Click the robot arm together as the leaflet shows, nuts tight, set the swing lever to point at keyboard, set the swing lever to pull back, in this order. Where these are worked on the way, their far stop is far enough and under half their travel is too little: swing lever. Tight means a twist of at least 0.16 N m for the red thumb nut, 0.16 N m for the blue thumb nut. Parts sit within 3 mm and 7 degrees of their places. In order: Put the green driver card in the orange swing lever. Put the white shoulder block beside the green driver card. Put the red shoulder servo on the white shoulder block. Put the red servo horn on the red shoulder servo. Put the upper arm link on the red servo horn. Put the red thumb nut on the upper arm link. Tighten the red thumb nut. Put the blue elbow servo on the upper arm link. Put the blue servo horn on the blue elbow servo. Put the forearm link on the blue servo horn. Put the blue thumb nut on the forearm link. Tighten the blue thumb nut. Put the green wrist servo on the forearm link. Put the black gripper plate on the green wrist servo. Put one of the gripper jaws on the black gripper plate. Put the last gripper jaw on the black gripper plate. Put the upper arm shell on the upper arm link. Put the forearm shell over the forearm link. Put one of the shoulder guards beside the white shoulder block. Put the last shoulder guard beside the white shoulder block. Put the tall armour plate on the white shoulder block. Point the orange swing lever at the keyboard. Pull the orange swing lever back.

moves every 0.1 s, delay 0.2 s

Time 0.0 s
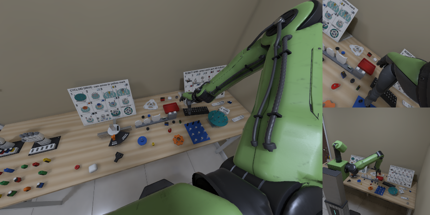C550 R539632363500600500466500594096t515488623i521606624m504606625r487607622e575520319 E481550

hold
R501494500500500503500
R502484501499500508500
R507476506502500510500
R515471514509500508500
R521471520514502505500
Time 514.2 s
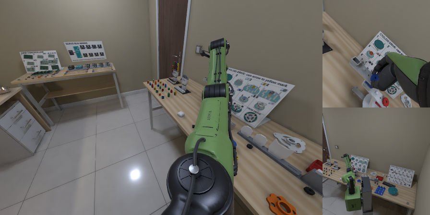C535 R589565419500600499586501551017t514529624i524560625m506561625r490543556e554552343 E440535

R499500497510526500500
R499500498507516500500
Rt502511497i499493498m500496499
R500500499501501501500t501504499i500498499m500499499
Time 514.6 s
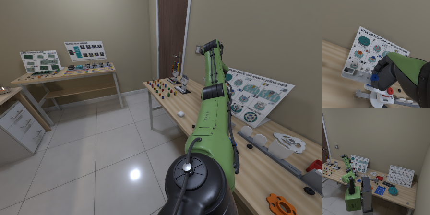C535 R589565419502599513599497515017t514529624i524561625m506561625r490543556e554552343 E440535

Rt500499500i500501500m500501500
R500500500500500500500t500498500i500502500m500502500
Rt500497500i499503500m500503500
Rt500496500i500504500m500504500
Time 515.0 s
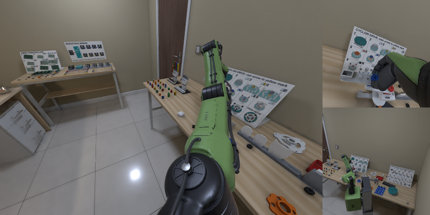C535 R589565419501599514599497512020t514528624i524563626m506563625r490543556e554552343 E440535

Rt501495500i500508500m500507500r500498504
Rt501497500i500506500r500497506
Rr500498508
hold
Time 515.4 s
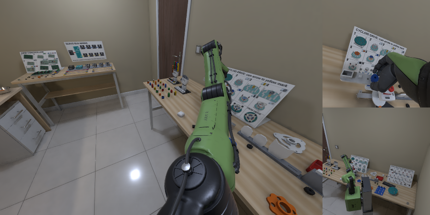C535 R589565419501599514599497512032t515523624i524570626m506570625r490541559e554552343 E440535

R499499500499497500500r500500504
R500499501493483500500
R500500502487468499500
R501500503486459500500
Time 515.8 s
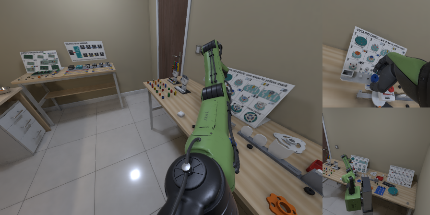C535 R589565419500599510598498522033t515523624i524571626m506571625r490540565e554552343 E440535

R500500502489457501500
R501499502493456503500
R501499500497455505500
R501499499502455505500
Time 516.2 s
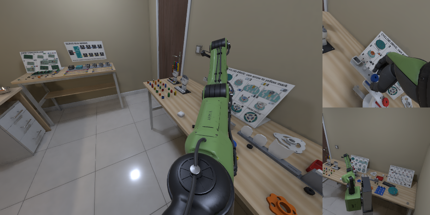C535 R589565419498600493568506573033t515522624i524571626m506571625r490540566e555551343 E440535

R500499499505455504500
R499500499508456499500
R499500498509456495500
R498499497510457490500
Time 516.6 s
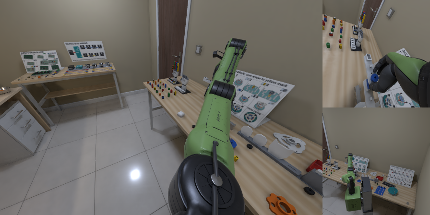C535 R589565419497600497509503599033t515522624i524571626m506571625r490540566e557549342 E440535

R498499497510461487500
R499499498507475491500
hold
R500500499500499499500
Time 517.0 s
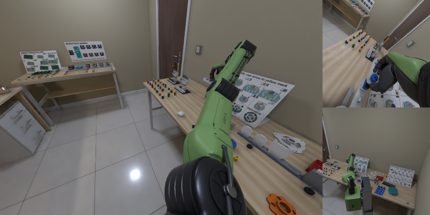C535 R589564419509599512458493591033t515522624i524571626m506571625r490540566e558547341 E440535

hold
hold
R499501500
Rt500504500i500495499m500497500
R500501499500500500500t500505500i500494499m500496500
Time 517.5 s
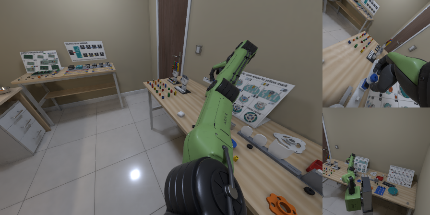C535 R589565419510599512457493590033t515522624i524571626m506571625r490540566e558547341 E440535

R500500499i500495500m500496500
Rt500504500i500497500m500496500
Rt500504500i500496500m500496500
Rt500504500i500496500m500496500
